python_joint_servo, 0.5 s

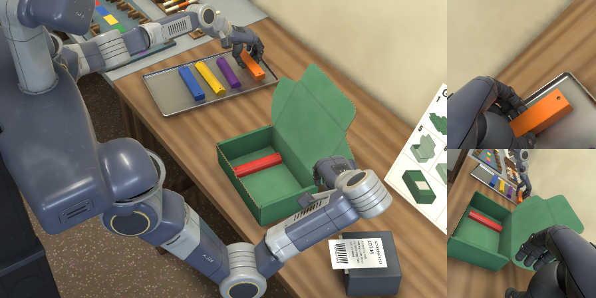R joints 29 42 -1 86 62 -116 -62, 492 -247 184, 10 24 -97, 36 90 26, 39, tips 15 20 124, 21 74 125, 4 74 126, -13 75 122, -27 77 110. L joints 33 66 -56 25 73 -41 -33, 729 377 30, 12 -2 -99, -98 17 -12, 25, tips 16 -28 124, 21 -68 125, 4 -68 125, -13 -68 122, -28 -66 109. Torso joints 594. Base. Camera -173 -942 1259, 37 61 -70, 84 -54 -3
right.servo_j([0.510, 0.729, -0.025, 1.499, 1.077, -2.021, -1.076])
right.gripper.move(0.039)
right.move_thumb(0.015, 0.020, 0.124)
right.move_index(0.021, 0.074, 0.125)
right.move_middle(0.004, 0.074, 0.126)
right.move_ring(-0.013, 0.075, 0.122)
right.move_little(-0.027, 0.077, 0.110)
left.servo_j([0.567, 1.144, -0.976, 0.434, 1.267, -0.714, -0.582])
left.gripper.move(0.025)
left.move_thumb(0.016, -0.028, 0.124)
left.move_index(0.021, -0.068, 0.125)
left.move_middle(0.004, -0.068, 0.125)
left.move_ring(-0.013, -0.068, 0.122)
left.move_little(-0.028, -0.066, 0.109)
torso.move(0.594)
base.move(0.000, 0.000, 0.000)

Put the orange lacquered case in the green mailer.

right.servo_j([0.510, 0.728, -0.025, 1.498, 1.076, -2.020, -1.077])
right.move_thumb(0.015, 0.019, 0.124)
right.move_index(0.021, 0.073, 0.125)
right.move_middle(0.004, 0.075, 0.126)
left.servo_j([0.602, 1.171, -1.033, 0.501, 1.271, -0.745, -0.512])
left.gripper.move(0.010)
left.move_thumb(0.017, -0.047, 0.118)
left.move_index(0.020, -0.057, 0.122)
left.move_middle(0.004, -0.063, 0.124)
left.move_ring(-0.012, -0.066, 0.121)
